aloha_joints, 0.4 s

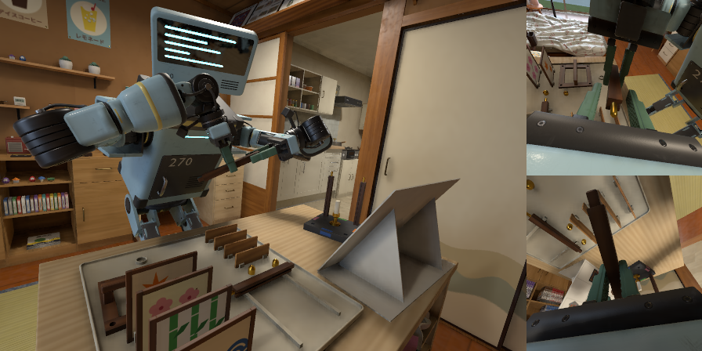R joints 116 40 -61 121 91 -90 19, 462 -98 247, 20 38 -90, -88 48 0, 17. L joints 115 22 -71 82 138 -73 117, 490 -47 276, -44 -79 -42, -87 49 0, 40. Torso joints 327. Base. Camera 957 -531 360, -64 74 -19, 74 67 9
[2.007, 0.387, -1.232, 1.424, 2.400, -1.271, 2.034, 0.37, 2.030, 0.700, -1.058, 2.106, 1.587, -1.574, 0.323, 0.16, 0.327, 0.000, 0.000, 0.000]

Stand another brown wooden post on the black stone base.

[2.004, 0.382, -1.234, 1.429, 2.395, -1.261, 2.038, 0.00, 2.030, 0.700, -1.058, 2.106, 1.587, -1.574, 0.323, 0.00, 0.327, 0.000, 0.000, 0.000]
